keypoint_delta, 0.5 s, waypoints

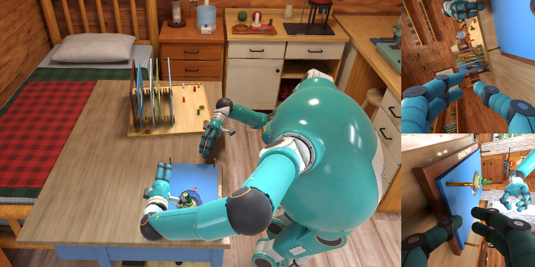R 19 853 959, -36 31 -88, -10 -95 -29, 11, tips 0 -16 145, 12 12 146, -12 12 146. L -120 760 760, -2 14 99, -32 94 -14, 14, tips 0 16 145, 12 -15 147, -12 -14 146. Base. Camera 1765, 0 62 78, 100 0 0

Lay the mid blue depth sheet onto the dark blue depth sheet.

R560433569431449520463437514t500497500i500506500m500506501 L452464687495501499516525497t500500500i500501500m500500500 B500500500
